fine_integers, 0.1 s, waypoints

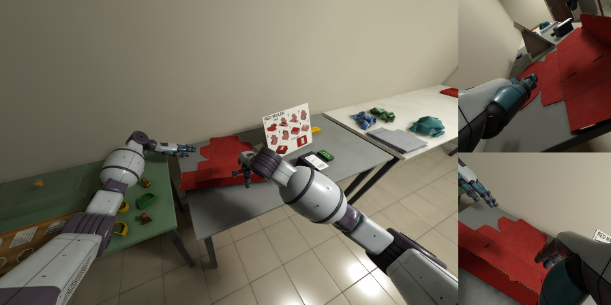R 635 -75 952, 11 2 -99, 98 16 12, 112, tips 22 -6 153, 30 126 155, 6 127 155. L 828 321 839, 8 -15 -99, -48 86 -17, 36, tips 72 -128 92, 38 -178 119, 6 -190 126. Base. Head 0 42. Camera 158 0 1515, 74 0 -67, 0 -100 0
63527,-7453,95202,19891,23280,1337,11196,2160,-610,15307,2993,12596,15472,556,12657,15450,82816,32120,83883,-7859,29869,-2586,3551,7228,-12763,9184,3769,-17757,11909,636,-18951,12566,0,0,0,-18,7348

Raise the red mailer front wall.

64413,-7451,93724,19990,23353,1207,8660,2179,857,15329,2990,11277,15509,558,11214,15452,82855,32112,83918,-7749,29903,-2577,3520,7239,-12822,9211,3765,-17699,11975,639,-18924,12583,-24,0,0,-56,7347
